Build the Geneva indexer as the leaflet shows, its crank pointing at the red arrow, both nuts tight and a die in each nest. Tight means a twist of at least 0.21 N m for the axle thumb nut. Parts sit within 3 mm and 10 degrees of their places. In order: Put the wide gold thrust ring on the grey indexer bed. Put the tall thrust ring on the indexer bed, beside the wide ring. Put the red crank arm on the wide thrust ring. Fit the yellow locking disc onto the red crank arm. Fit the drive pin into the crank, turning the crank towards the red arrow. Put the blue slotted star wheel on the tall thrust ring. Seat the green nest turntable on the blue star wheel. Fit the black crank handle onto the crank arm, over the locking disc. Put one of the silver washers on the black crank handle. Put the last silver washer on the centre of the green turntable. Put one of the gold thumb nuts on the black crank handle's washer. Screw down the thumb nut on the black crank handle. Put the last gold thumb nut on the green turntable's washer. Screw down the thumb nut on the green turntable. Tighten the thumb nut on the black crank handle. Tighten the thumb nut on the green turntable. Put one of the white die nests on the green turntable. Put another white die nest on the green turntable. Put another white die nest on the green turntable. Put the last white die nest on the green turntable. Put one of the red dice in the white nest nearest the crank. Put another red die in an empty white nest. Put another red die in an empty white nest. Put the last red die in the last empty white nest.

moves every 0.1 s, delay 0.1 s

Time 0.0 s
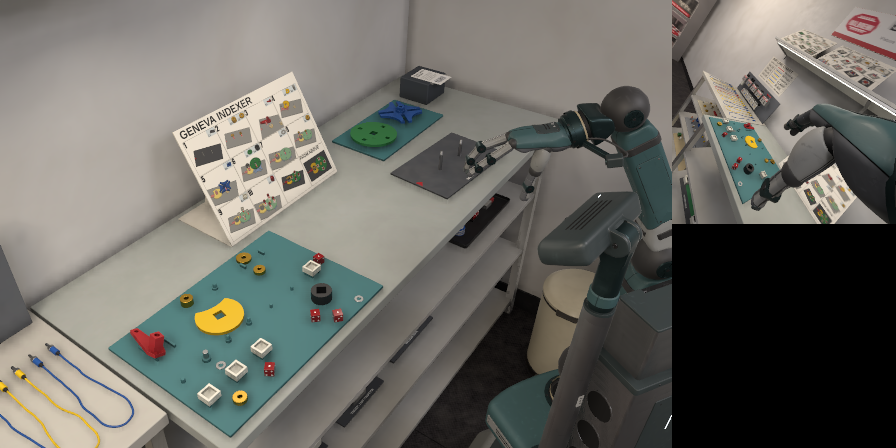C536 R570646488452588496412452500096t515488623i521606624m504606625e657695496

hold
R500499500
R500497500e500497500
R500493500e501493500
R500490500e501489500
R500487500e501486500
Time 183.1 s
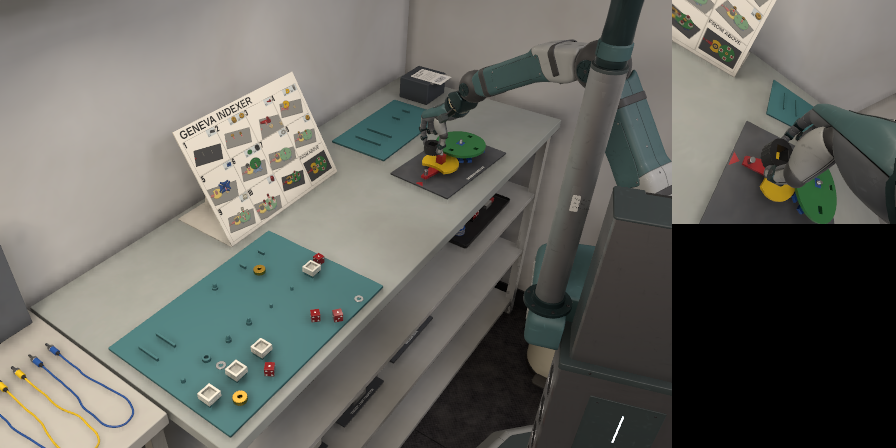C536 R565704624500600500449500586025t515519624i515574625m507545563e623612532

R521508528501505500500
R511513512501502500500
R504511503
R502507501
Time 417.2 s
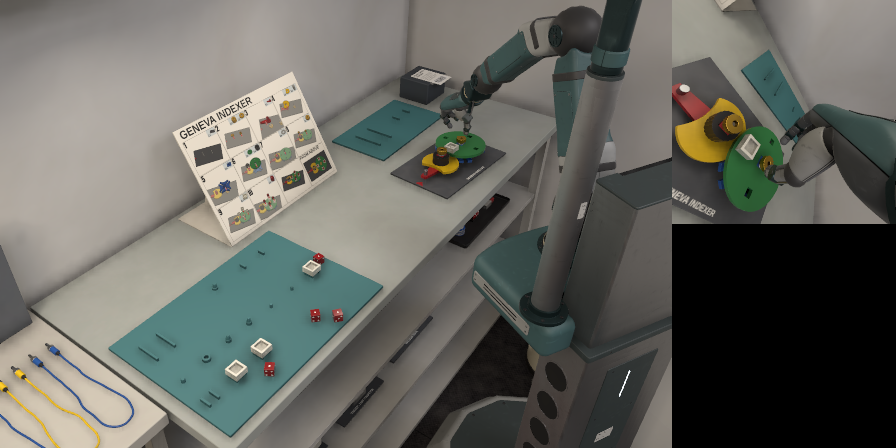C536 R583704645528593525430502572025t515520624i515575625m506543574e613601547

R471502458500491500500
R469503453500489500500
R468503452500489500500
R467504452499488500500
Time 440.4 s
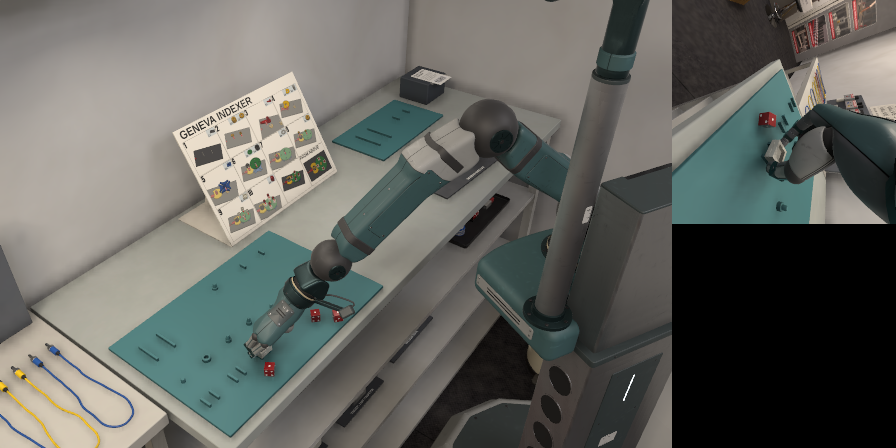C536 R461725466465588531433500425015t515526624i515568626m506543574e563623493

Rt501512497i502488496
Rt501514496i502487496m500500497
Rt501516496i501485496m500500497
Rm500500497
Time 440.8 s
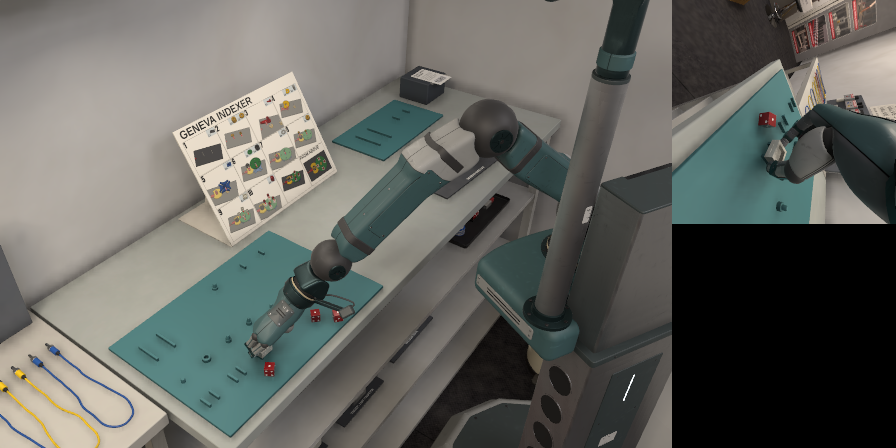C536 R461725466465588531433500425014t515527624i516567625m506544571e563623493

Ri502485496m500500497
Rm500500497
R500499500
R500493500m500500497
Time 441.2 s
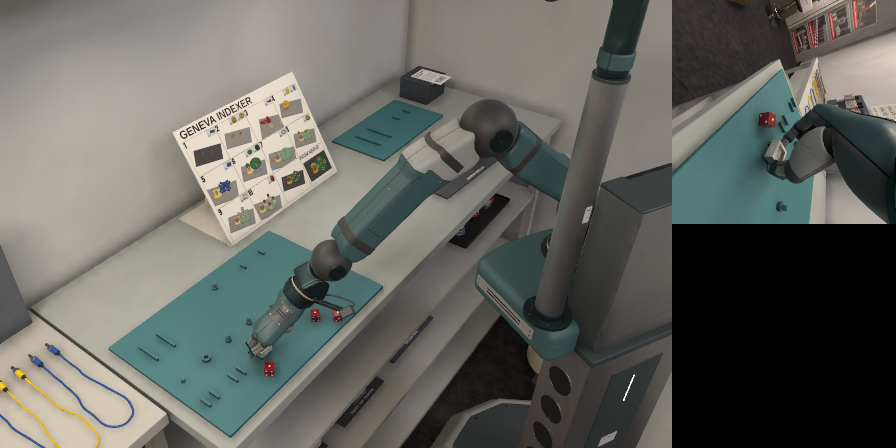C536 R461725466465588531433500425013t515527624i516567625m506544568e563623493

R501484501
R504467504m500500497
R507454510500501500500
R515455522500503500500
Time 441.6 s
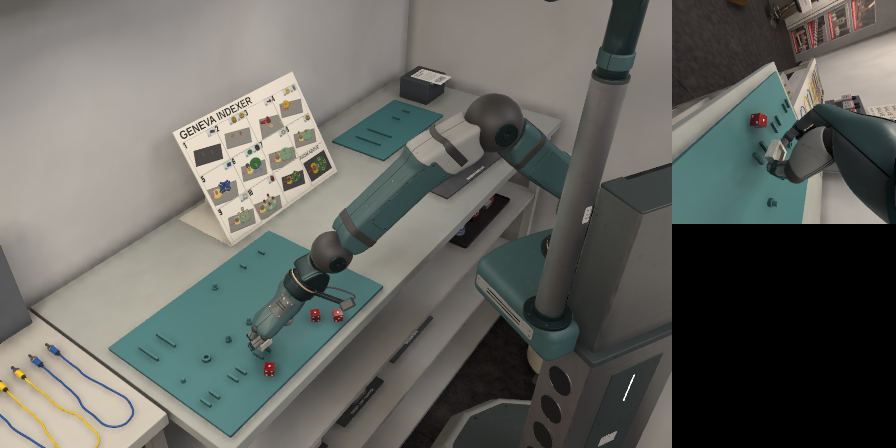C536 R462718467465588531433500425013t515527624i516567625m506544564e566619494

R523466534500505500500m500501499
R528481542500506500500
R530492546500507499500
R531498548501507499500
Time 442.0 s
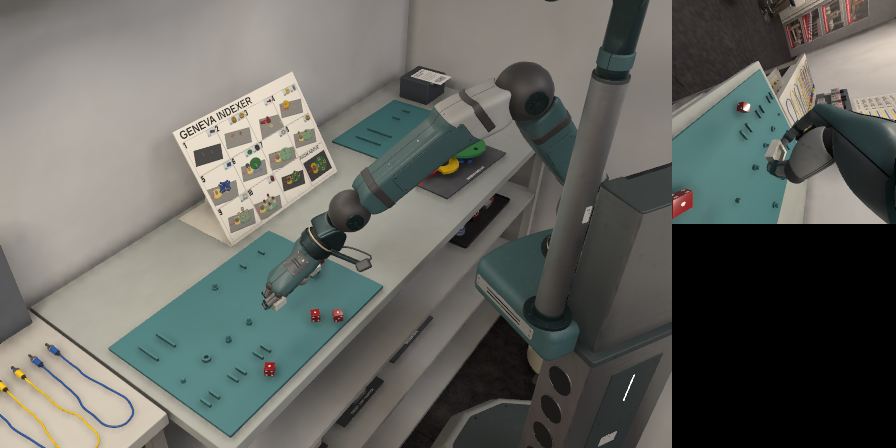C536 R471704479466588533429499430014t515527624i516567625m506544563e579608501

R531500549501508499500
R532501550500509499500
R532501551500510500500
R532501551501510500500
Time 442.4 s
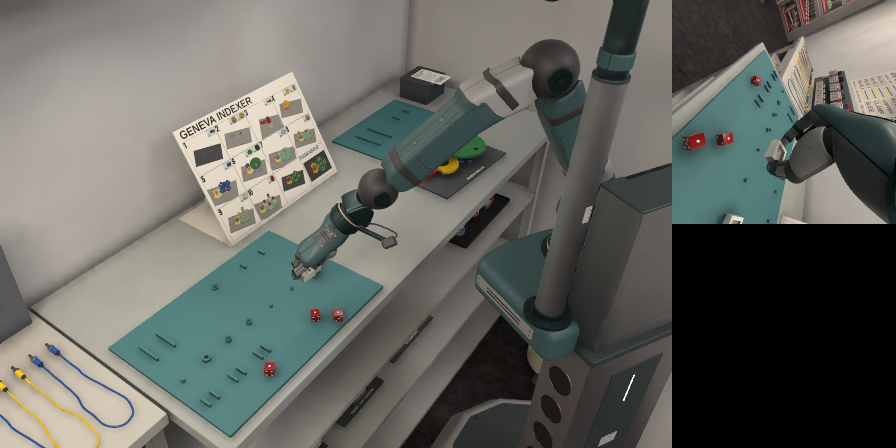C536 R484703498471588537422500438014t515527624i516567625m506545563e590601507

R532500551501510499500
R532500551501511499500
R532500551500512499500
R532501551500512499500
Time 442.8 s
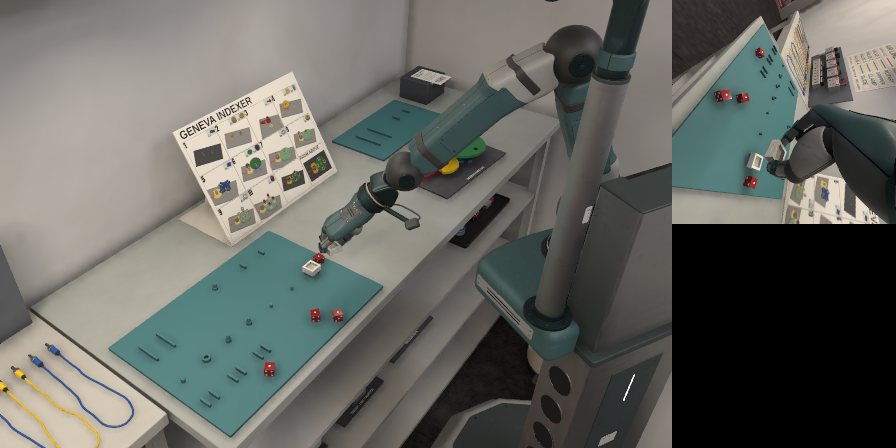C536 R498703518476588541413500450014t515527624i516567625m506545563e601597512

R532501551501512500500
R532500551501513500500t502515496
R532500552500514499500
R532500552500514499500
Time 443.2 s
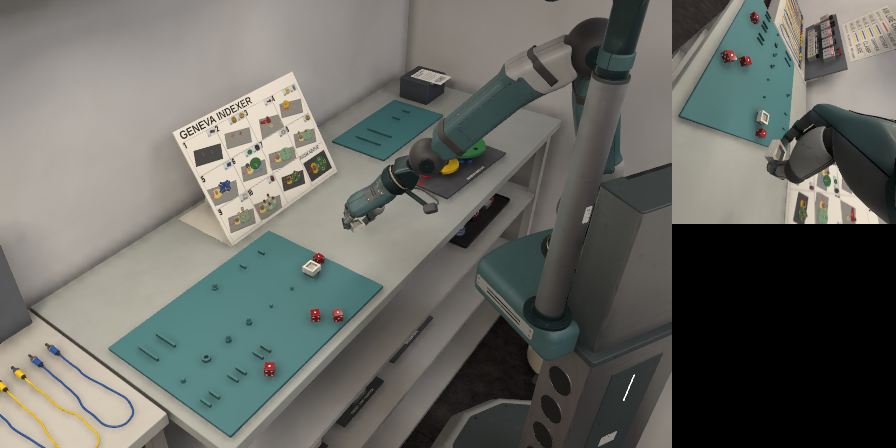C536 R512703538484588544406500466014t515527624i516567625m506545563e610596514

R532500552501514499500
R534500553501515500500
R534501553501516500500
R534501553500516499500
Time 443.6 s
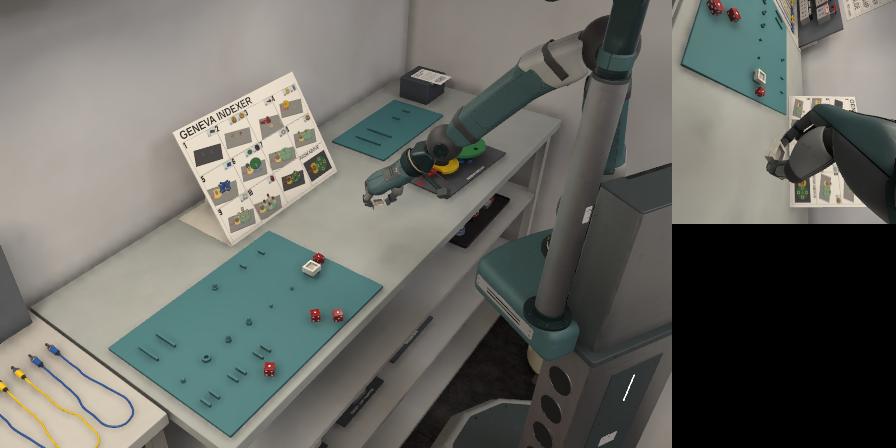C536 R525703558494588546401500486014t516527624i516567625m506545563e616595515

R533500552501516499500
R534500552501516500500
R534500552501515499500
R534500553501515499500
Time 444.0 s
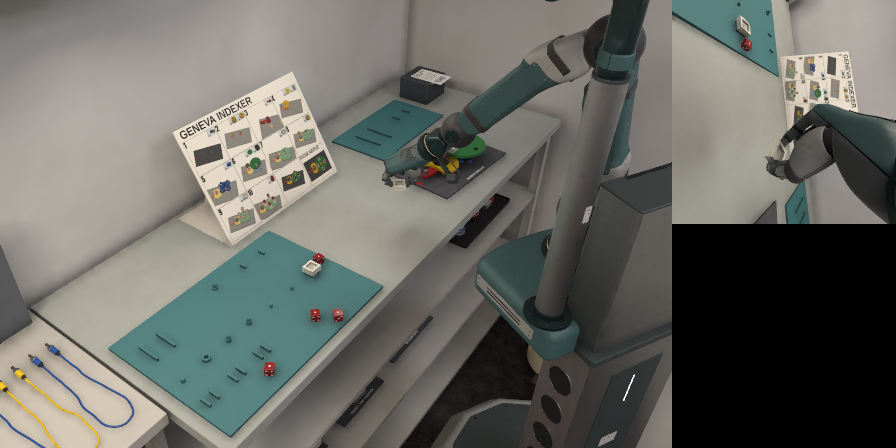C536 R539703578504588546400500509014t516527624i516567625m506545563e617595516

R534500553501515499500
R535500552501515500500
R535500552501515500500
R536500552500514499500
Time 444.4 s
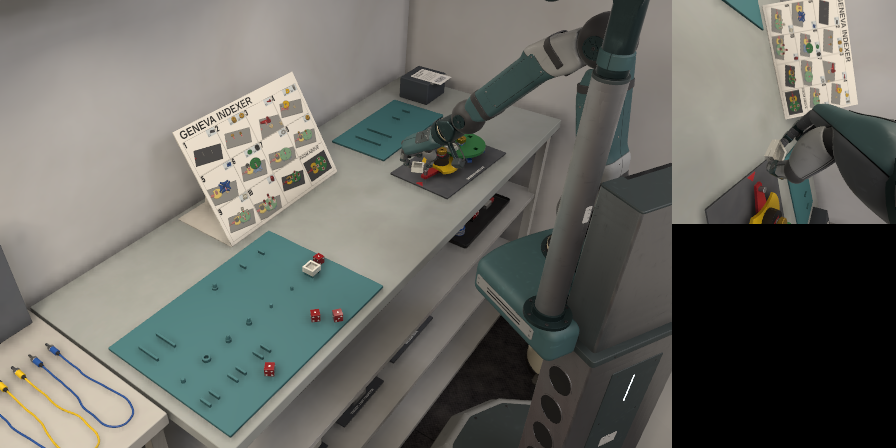C536 R552703598514588545404500529014t516527624i516567625m506545563e616595520

R536500552500514499500
R536500552501513500500
R535500551501512500500
R535500551501512499500
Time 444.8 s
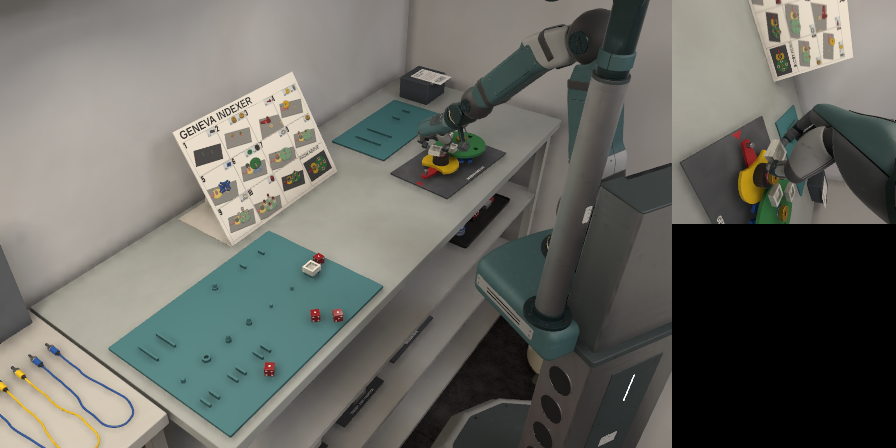C536 R566703618523588541412501548014t516527624i516567625m506545563e614597529

R536500551501511500500
R536501550501511500500
R535501550500510500500
R535501550500509499500
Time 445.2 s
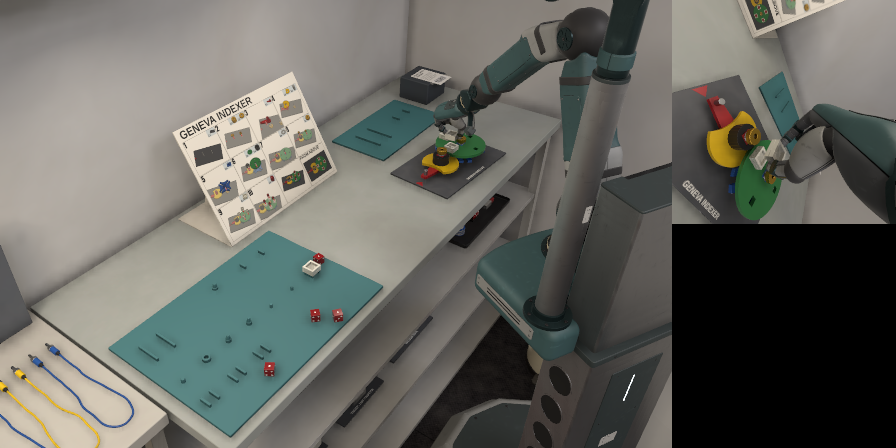C536 R580703639529588537421501561014t516527624i516567625m506545563e613600539

R534502549501508499500
R530511541501507500500
R523521531501506500500
R513524518
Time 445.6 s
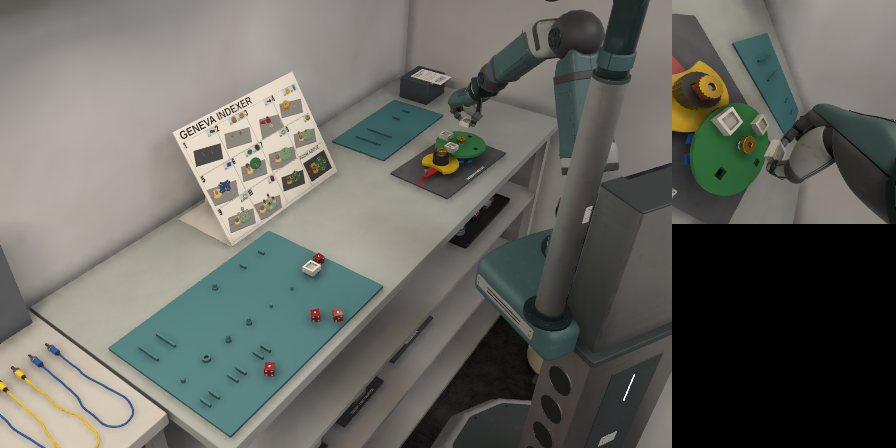C536 R593705657534588532429501570014t516527624i516567625m506545563e614605552

R506520508
R502513502
R501508500
hold
